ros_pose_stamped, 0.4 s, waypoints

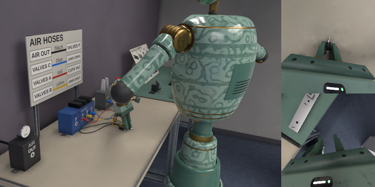R 338 -429 149, 30 -16 -94, -17 -98 11, 34. L 249 294 15, -28 -12 -95, -37 93 0, 22. Base. Camera -710 1078 625, 71 -63 -32, -65 -76 6
right_pose: {position: {x: 0.3376, y: -0.4286, z: 0.1489}, orientation: {x: 0.982, y: -0.076, z: 0.159, w: 0.068}}
right_gripper: {position: 0.0339}
left_pose: {position: {x: 0.2489, y: 0.2936, z: 0.0145}, orientation: {x: 0.188, y: -0.970, z: 0.032, w: 0.152}}
left_gripper: {position: 0.0217}
base: {forward: 0.0000, left: 0.0000, turn_left: 0.000}

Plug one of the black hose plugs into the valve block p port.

right_pose: {position: {x: 0.3378, y: -0.4285, z: 0.1489}, orientation: {x: 0.982, y: -0.076, z: 0.159, w: 0.068}}
left_pose: {position: {x: 0.2556, y: 0.2965, z: 0.0133}, orientation: {x: 0.188, y: -0.970, z: 0.033, w: 0.152}}
left_gripper: {position: 0.0216}
base: {forward: -0.0001, left: 0.0000, turn_left: 0.000}
